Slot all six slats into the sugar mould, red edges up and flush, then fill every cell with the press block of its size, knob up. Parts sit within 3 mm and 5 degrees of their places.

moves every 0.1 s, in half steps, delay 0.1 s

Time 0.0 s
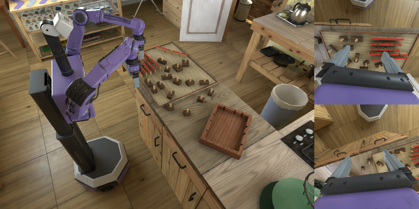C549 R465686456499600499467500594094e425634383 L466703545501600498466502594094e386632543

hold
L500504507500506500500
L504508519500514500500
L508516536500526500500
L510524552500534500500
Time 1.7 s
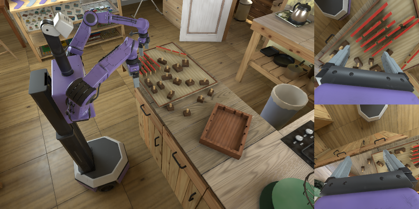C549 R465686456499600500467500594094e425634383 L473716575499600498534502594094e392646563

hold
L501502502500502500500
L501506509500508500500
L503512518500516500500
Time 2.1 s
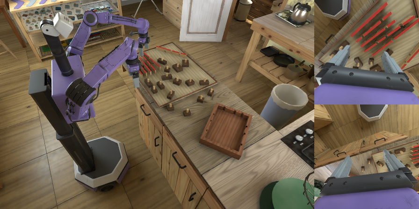C549 R465686456499600500467500594094e425634383 L473716575499600498534502594094e393646563

L505520528500524500500
L509526537500532500500
L511532543500538500500
L514534547500540500500
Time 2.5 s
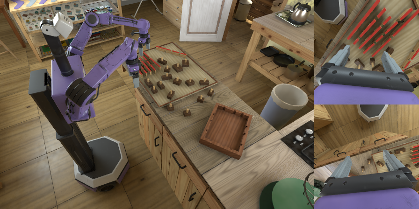C549 R465686456499600500467500594094e425634383 L474720580499600498548502588094e394649566

L513536545500540500500
L510536545500538500500
L510534545500540500500
L510534545500540500500
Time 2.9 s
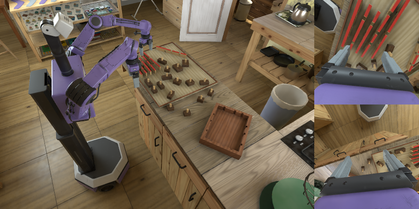C549 R465686456499600500467500594094e425634383 L476726588498600498568503574094e397655570

L511534546500540500500e513546522
L511532543502538499500
L509526537502530499500
L505520528500522500500
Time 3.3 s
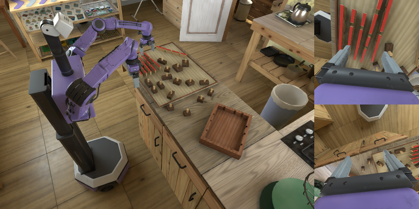C549 R465686456499600500467500594094e425634383 L479731596497600498583503555094e399663573

L503510515500514500500
L502504506
hold
hold
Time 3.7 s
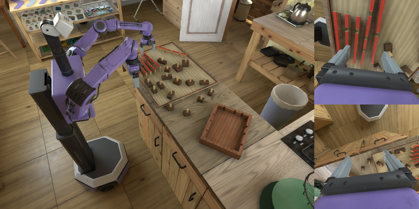C549 R465686456499600500467500594094e425634383 L480733599497600498587503548094e401666574

hold
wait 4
L499512498500500500488
L499526496499500498467
L498546494
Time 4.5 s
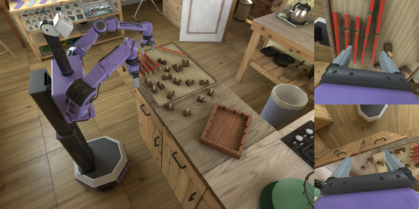C549 R465686456499600500467500594094e425634383 L480734599497600499587503548067e401666574

L499556491500500500479
L500564493502500499500
L500564490502502499490
L500556493
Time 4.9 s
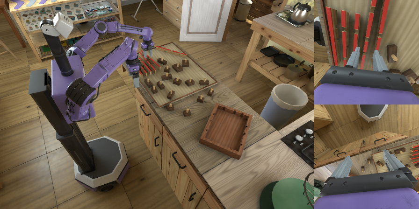C549 R465686456499600500467500594094e425634383 L480744598498600499587503548030e401668575

L498540494
L499524498
hold
hold
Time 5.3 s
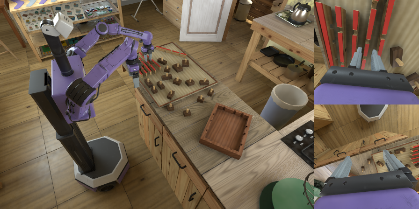C549 R465686456499600500467500594094e425634383 L479751597498600499588502548030e402671576

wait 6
L500518497500498500500
L502536496
L501552494498498501500
L502552496
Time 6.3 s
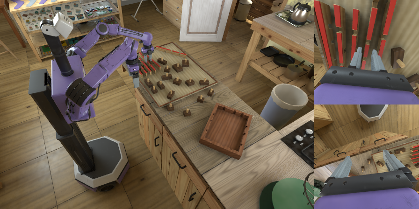C549 R465686456499600500467500594094e425634383 L479753596498600499587502548030e403672576

L500538497
hold
hold
hold
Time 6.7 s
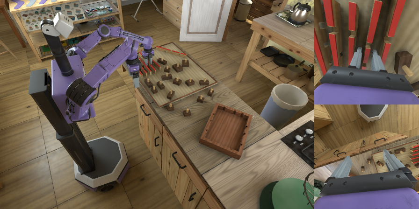C549 R465686456499600500467500594094e425634383 L480761596498600498587503549030e404675576

hold
L500500500500500500470
hold
hold
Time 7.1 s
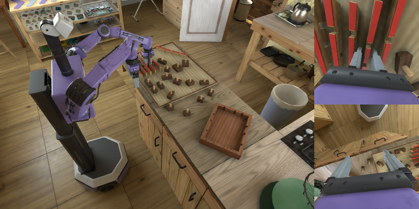C549 R465686456499600500467500594094e425634383 L480761596498600498587503549028e404675576

hold
hold
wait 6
L500478500
L497454500
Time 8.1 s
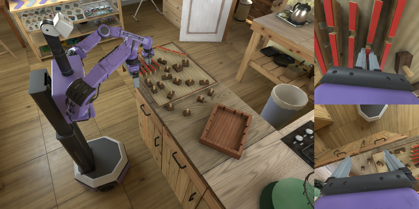C549 R465686456499600500467500594094e425634383 L480761596498600498587503549011e404675576

L497422500
L496402498500498500500e480460500
L498396494500490500500e481458494
L499402491500480500500e484460492
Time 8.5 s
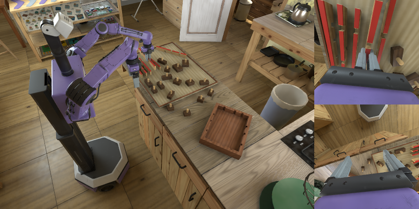C549 R465686456499600499467500594094e425634383 L479747596498600498587502549011e402670575

L497422490501468502500
L498440487501460502500
L495456486500456500500
L495464486500456500500
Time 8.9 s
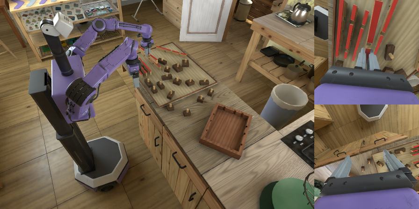C549 R465686456499600499467500594094e425634383 L479735594498600498578502562011e400663574

L494470487500456500500
L494472485500456500500
L494474485500456500500
L497474485500454500500
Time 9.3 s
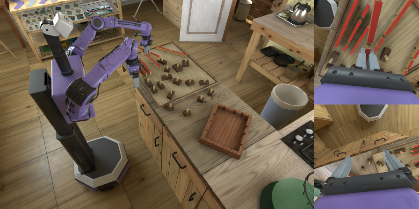C549 R465686456499600499467500594094e425634383 L477729591499600498556502583011e398658571

L495474486498454501500
L495472486498454501500
L495472486498456501500
L495472486500456500500
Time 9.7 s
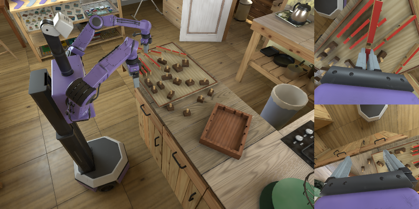C549 R465686456499600500467500594094e425634383 L476725588500600498534502594011e398654568

L495472486500456500500
L495472486500456500500
L494472485500456500500e494482485
L494474485500458500500e494484485
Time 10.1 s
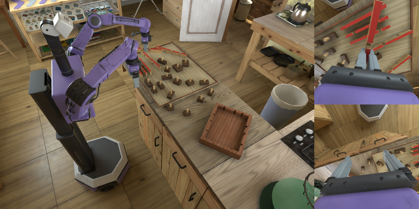C549 R465686456499600499467500594094e425634383 L475720585501600497505503600011e397650565

L495478486500464500500e495486489
L496482491498472501500
hold
L499494498500492500500
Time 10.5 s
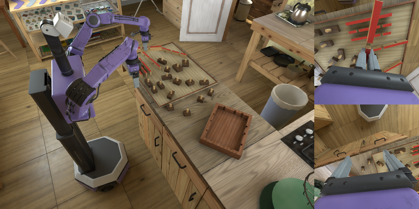C549 R465686456499600500467500594094e425634383 L474716582501600497484503599011e396648563

hold
hold
hold
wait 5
B500500498
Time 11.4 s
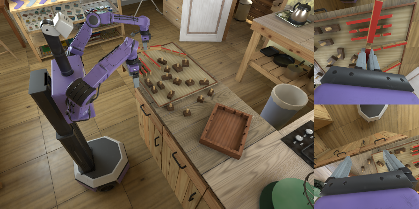C549 R465686456499600500467500594094e425634383 L474716582501600498482503598011e396647562

B500500492
B500500482
B500500470
R499500496 L502498496 B500500460
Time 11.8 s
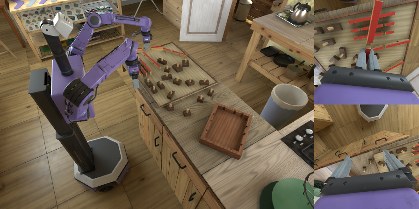C549 R465686453499600499470500595094e424634382 L478716579501600497485503599011e398647562

B500500451
R499500496 L502500496 B500500443
L500500497 B500500435
B500500428
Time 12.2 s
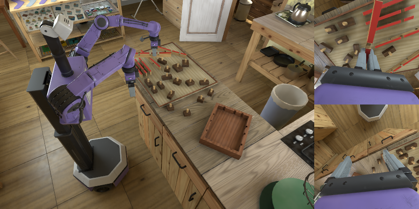C549 R463686437499600500484500599094e412634374 L495716560501600497500503600011e411647556

L500498497 B500500423
B500500420
B500500417
R499500498 B500500416
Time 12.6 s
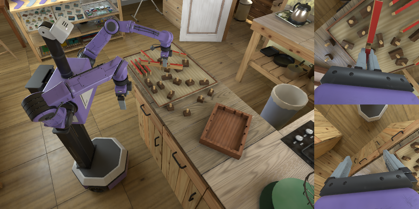C549 R455686415499600500507500600094e392634365 L513716527500600497522503597011e431648542

B500500416
B500500418
B500500420
B500500425
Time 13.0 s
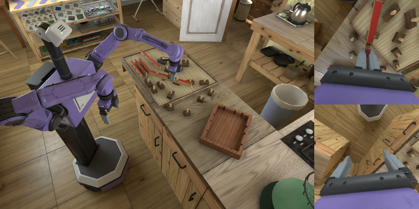C549 R441686394499600500530500595094e368634360 L525716489499600497545503589011e448648523

R498498501 B500500431
B500500438
B500500445
B500500454
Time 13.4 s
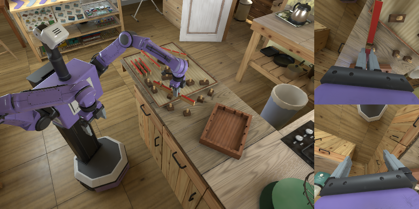C549 R426686379499600501548500588094e347634361 L527716456499600498561502579011e459648504

R501500502 L500500503 B500500463
L501500504 B500500474
B500500484
R502500503 L502498506
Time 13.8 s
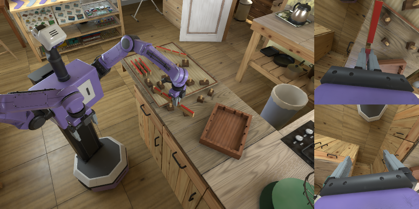C549 R418686373499600501557500582094e336634363 L525716440499600498569502572011e463647493

hold
hold
L498500501
hold
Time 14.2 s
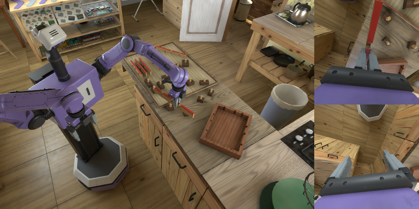C549 R418686373499600501557500582094e335634363 L526716440499600498569503572011e463647492

hold
hold
hold
hold
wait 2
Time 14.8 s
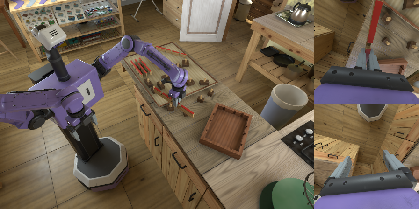C549 R418686373499600501557500582094e335634363 L525716440499600498569503572011e463647492

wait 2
B501500500
B506500500
B515500500
B526500500
